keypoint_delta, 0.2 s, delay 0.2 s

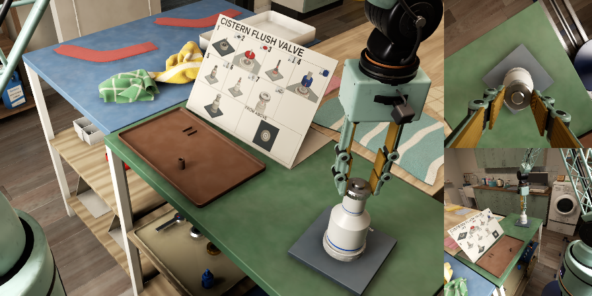R 265 593 661, 0 100 0, -100 0 -4, 51. Camera 793, 0 61 79, 100 0 0

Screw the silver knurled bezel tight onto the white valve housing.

R500500498483500457518501542
